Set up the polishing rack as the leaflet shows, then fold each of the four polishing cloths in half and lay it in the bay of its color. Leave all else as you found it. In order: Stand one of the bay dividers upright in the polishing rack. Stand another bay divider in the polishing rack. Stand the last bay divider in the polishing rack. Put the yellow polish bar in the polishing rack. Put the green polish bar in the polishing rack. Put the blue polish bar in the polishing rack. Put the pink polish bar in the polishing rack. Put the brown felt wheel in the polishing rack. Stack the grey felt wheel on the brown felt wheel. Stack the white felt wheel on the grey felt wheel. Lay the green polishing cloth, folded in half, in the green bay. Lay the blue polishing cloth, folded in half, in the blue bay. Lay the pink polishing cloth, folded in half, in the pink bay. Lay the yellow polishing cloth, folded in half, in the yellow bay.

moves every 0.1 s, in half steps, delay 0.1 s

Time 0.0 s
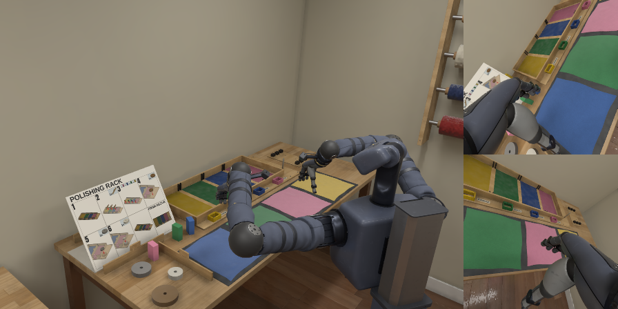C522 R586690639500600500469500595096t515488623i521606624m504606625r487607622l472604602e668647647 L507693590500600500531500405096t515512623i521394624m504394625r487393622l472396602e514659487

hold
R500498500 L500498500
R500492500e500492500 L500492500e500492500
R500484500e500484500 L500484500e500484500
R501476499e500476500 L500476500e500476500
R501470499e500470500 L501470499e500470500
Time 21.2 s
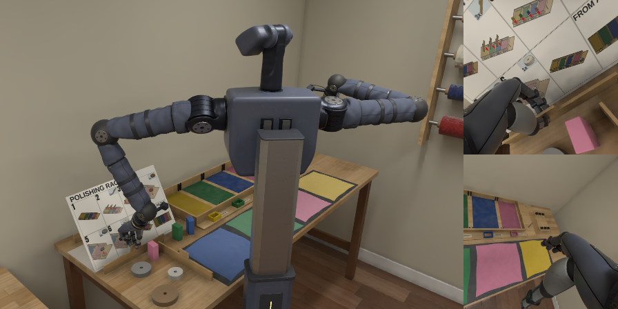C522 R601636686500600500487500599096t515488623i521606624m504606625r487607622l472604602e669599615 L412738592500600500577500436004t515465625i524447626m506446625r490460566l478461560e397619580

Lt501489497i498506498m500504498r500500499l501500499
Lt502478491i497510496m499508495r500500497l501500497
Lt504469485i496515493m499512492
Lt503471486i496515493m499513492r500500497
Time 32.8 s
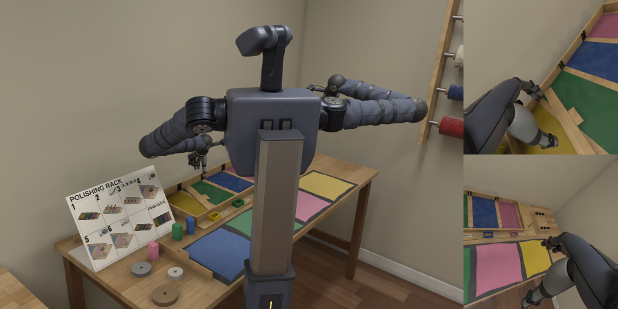C522 R601636686500600500487500599096t515488623i521606624m504606625r487607622l472604602e669599615 L469711711503600503546501411082t515502625i523405626m506405625r490460566l479461560e426648626

L500484500499466501500
L501486499497464500500
L501486501499464501500
L501486501499464501500
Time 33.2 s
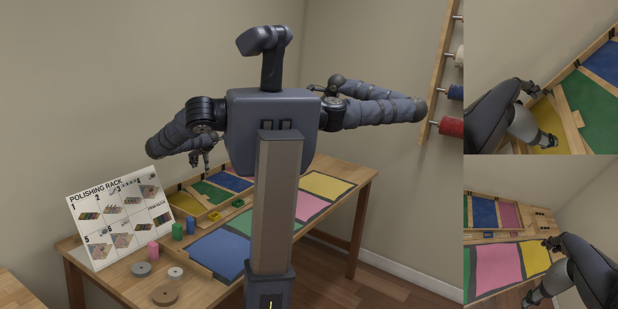C522 R601635686500600500487500599096t515488623i521606624m504606625r487607622l472604602e669599615 L469707711502600503571501429082t515502625i523405626m506405625r490460566l479461560e433651630

L503486503500464500500
L503488500497464500500e528498523
L501488499497464500500e524490527
L500486500499464501500e526492525
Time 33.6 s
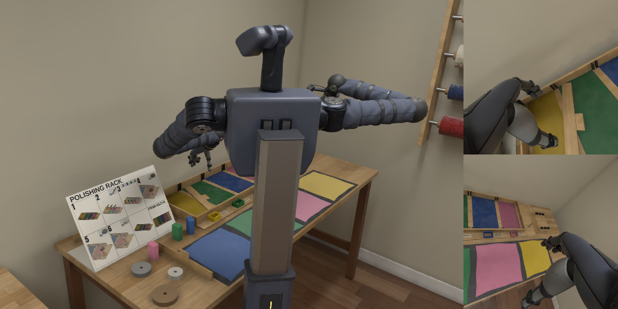C522 R601635686500600500487500599096t515488623i521606624m504606625r487607622l472604602e669599615 L470704711502600503586500449082t515502625i523405626m506405625r490460566l479461560e438651634

L501486501499464501500
L503484503499464501500
L503484503499466499500
L500484503499466499500
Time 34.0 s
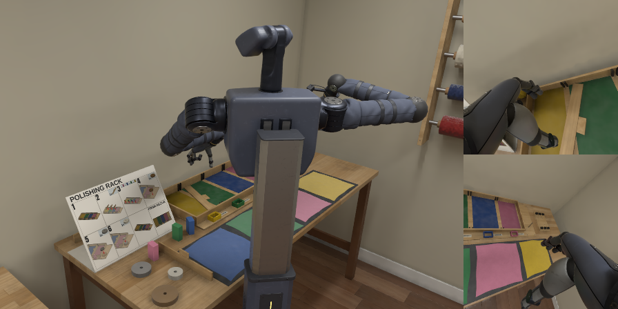C522 R601636686500600500487500599096t515488623i521606624m504606625r487607622l472604602e669599615 L470701711501600502597499477082t515502625i523405626m506405625r490460566l479461560e446650640

L500484503499464501500
L502486504499464501500
L502488504499464501500
L500488503499464501500e523474526
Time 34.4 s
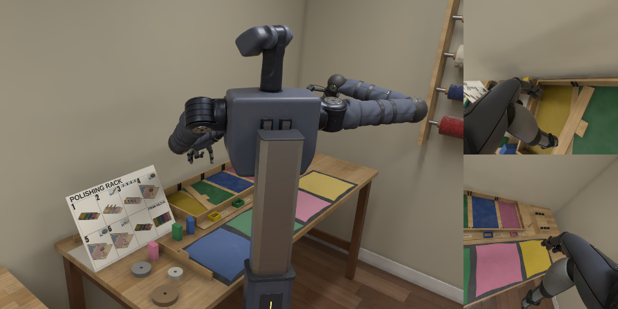C522 R601635686500600500487500599096t515488623i521606624m504606625r487607622l472604602e669599615 L470698712500600501600500505082t515502625i523405626m506405625r490460566l479461560e454649644

L500488503499464499500e506450535
L500486503499464499500e504442538
L500486503499464501500e509446535
L500486503497464500500e517454529
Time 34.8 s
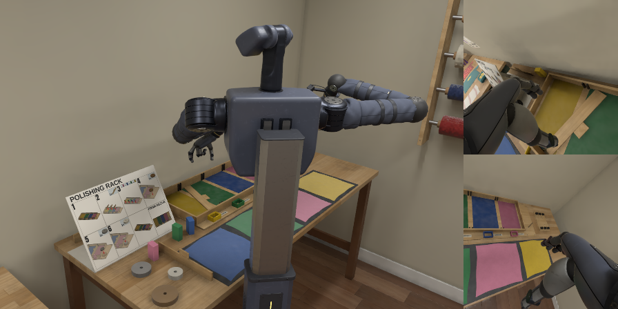C522 R601636686500600500487500599096t515488623i521606624m504606625r487607622l472604602e669599615 L470695713500600501596500530082t515502625i523405626m506405625r490460566l479461560e455641650

L503486503499468499500e518464522
L503490503499474499500e516474515
L500494500500482500500e513484509
Le507494504
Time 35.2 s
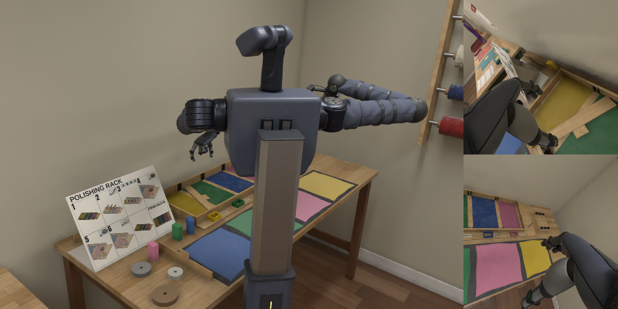C522 R601636686500600500487500599096t515488623i521606624m504606625r487607622l472604602e669599615 L471693713500600500586500551082t515502625i523405626m506405625r490460566l479461560e459633655

hold
hold
L500500500
R500502500 L500502500
R500508500e500510500 L500508500e499508501
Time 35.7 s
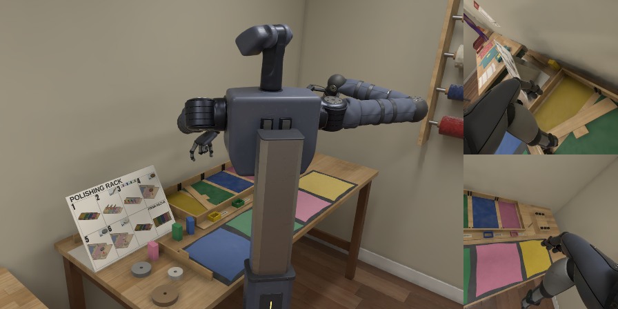C522 R601636686500600500486500599096t515488623i521606624m504606625r487607622l472604602e669599615 L471693713500600500586500552082t515502625i523405626m506405625r490460566l479461560e460632655

R500520500e500522500 L500520500e499520501
R500530500e500534500 L500530500e500532500
R499540501e500538500 L499540501e503538500
R500550500e501538499 L500550500e506542500
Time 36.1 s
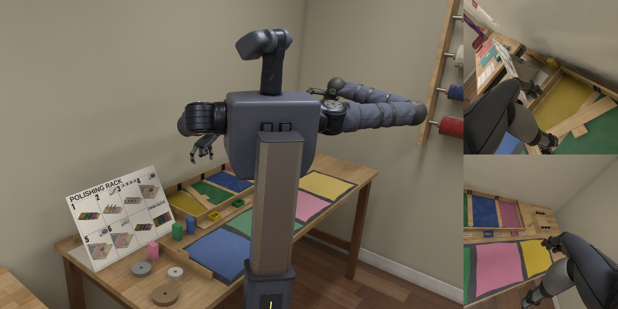C522 R601640686500600500487500599096t515488623i521606624m504606625r487607622l472604602e669603615 L471697713500600500586500552082t515502625i523405626m506405625r490460566l479461560e460636656

R500542500e501536499 L500544500e503538500
R499536499e500536500 L500536500e500536500
R499536499e500536500 L500534500e500536500
R499536499e500536500 L499536499e500538500
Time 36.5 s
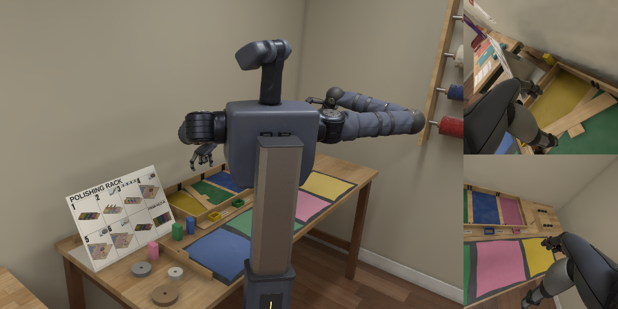C522 R601650686500600500487500599096t515488623i521606624m504606625r487607622l472604602e669611615 L471707713500600500586500552082t515502625i523405626m506405625r490460566l479461560e461645656

R500534500e500536500 L500534500e500536500
R500534500e500536500 L500534500e499536501
R500538500e500538500 L500538500e500536500
R500536500e500538500 L500536500e500538500
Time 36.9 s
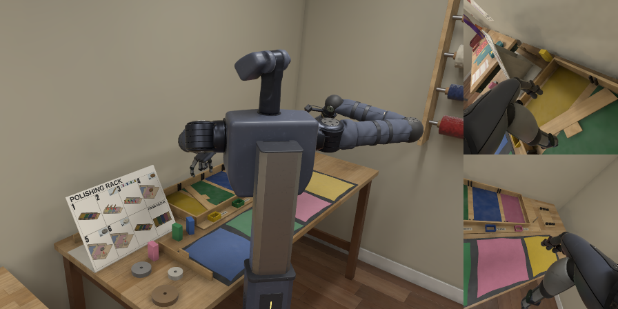C522 R601658686500600500486500599096t515488623i521606624m504606625r487607622l472604602e669620615 L471715713500600500586500552082t515502625i523405626m506405625r490460566l479461560e461653655

R501538499e500538500 L501536499e500538500
R500536500e500538500 L501536499e500536500
R499536499e500536500 L499536499e500536500
R500532500e500534500 L499534501e500534500
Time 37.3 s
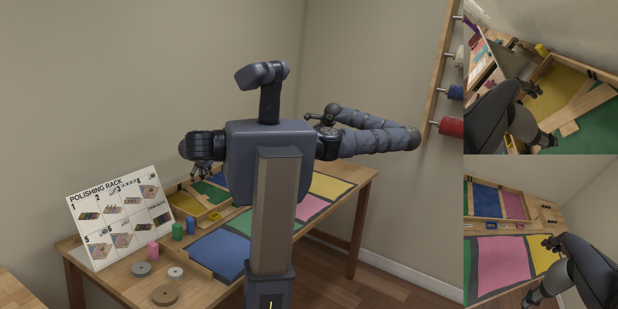C522 R601667686500600500487500599096t515488623i521606624m504606625r487607622l472604602e669630615 L471724713500600500586500552082t515502625i523405626m506405625r490460566l479461560e461663655

R500534500e500534500 L500536500e500536500
R500536500e500536500 L500536500e500536500
R500536500e500536500 L500536500e499536501
R500536500e500538500 L500534500e499536501
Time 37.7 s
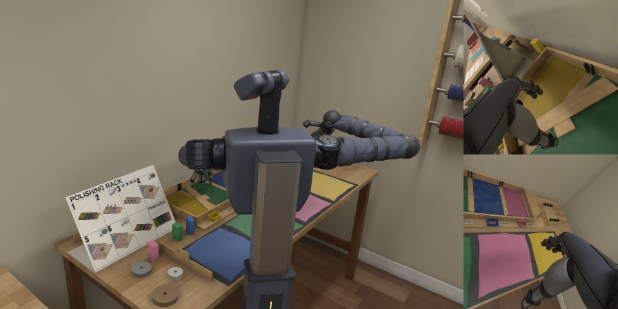C522 R601675686500600500487500599096t515488623i521606624m504606625r487607622l472604602e669638615 L471732713500600500586500552082t515502625i523405626m506405625r490460566l479461560e461671656

R499528499e499538501 L500528500e496536502
R499520499e499530501 L499518499e496528502
L499508499
hold
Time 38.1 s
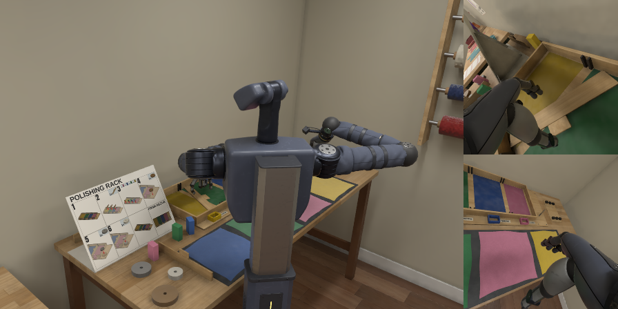C522 R601680686500600500487500599096t515488623i521606624m504606625r487607622l472604602e669644615 L471737713500600500586500552082t515502625i523405626m506405625r490460566l479461560e460677656

hold
hold
hold
hold
L500506500
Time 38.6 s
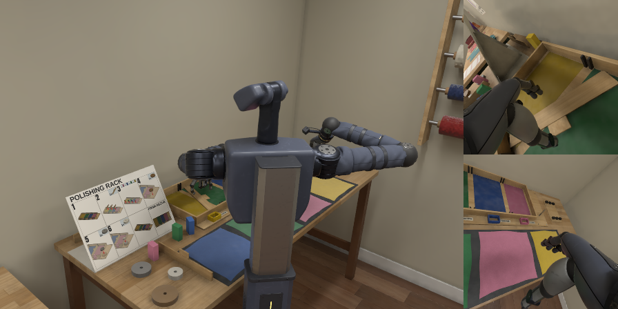C522 R601680686500600500486500599096t515488623i521606624m504606625r487607622l472604602e669644615 L471738713500600500586500552082t515502625i523405626m506405625r490460566l479461560e460677656

L500510500
L500510500
L500510500
L500512500
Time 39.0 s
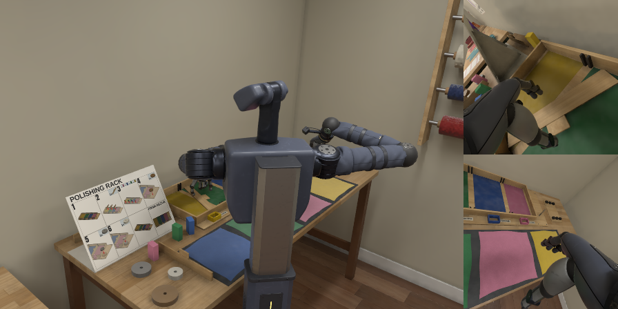C522 R601680686500600500487500599096t515488623i521606624m504606625r487607622l472604602e669644615 L471739713500600500586500552082t515502625i523405626m506405625r490460566l479461560e461678655

L500512500
L501510501
L501510501
L500512500499498499500
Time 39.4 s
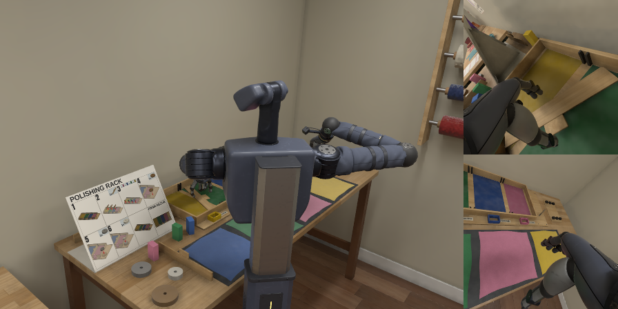C522 R601680686500600500487500599096t515488623i521606624m504606625r487607622l472604602e669644615 L471742714500600500586500552082t515502625i523405626m506405625r490460566l479461560e462678655

L499512501
L500512503500500500500
L500512500
L500510500
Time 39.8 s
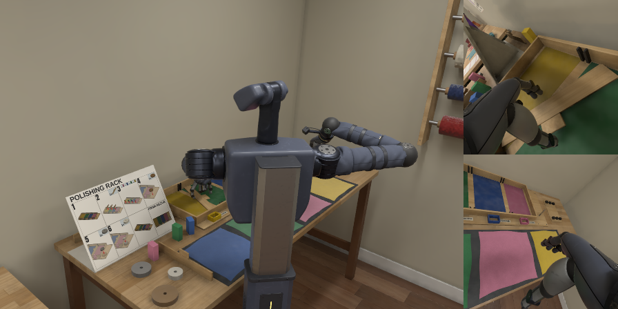C522 R601680686500600500487500599096t515488623i521606624m504606625r487607622l472604602e669644615 L471744714500600499585500552082t515502625i523405626m506405625r490460566l479461560e464679656

L499508499
L500506500
L500506500
L501506501
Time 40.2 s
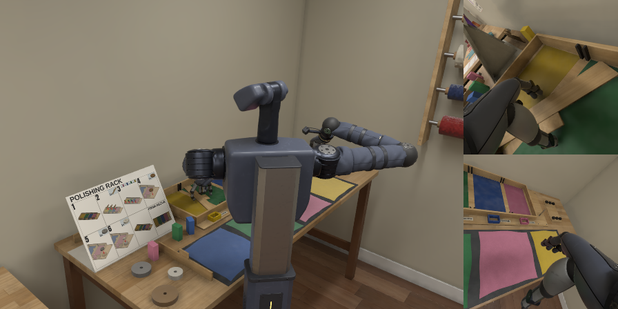C522 R601680686500600500487500599096t515488623i521606624m504606625r487607622l472604602e669644615 L471746714500600499585500552082t515502625i523405626m506405625r490460566l479461560e465679655

L500506500
L500504500
L500504500
L501506501
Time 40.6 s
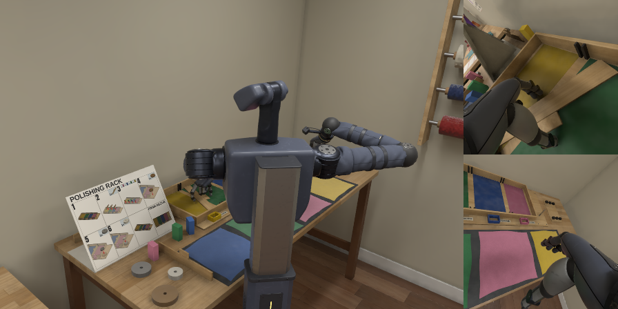C522 R601681686500600500487500599096t515488623i521606624m504606625r487607622l472604602e669644615 L471747714500600499585501552082t515502625i523405626m506405625r490460566l479461560e466680655

L500500500
hold
hold
hold
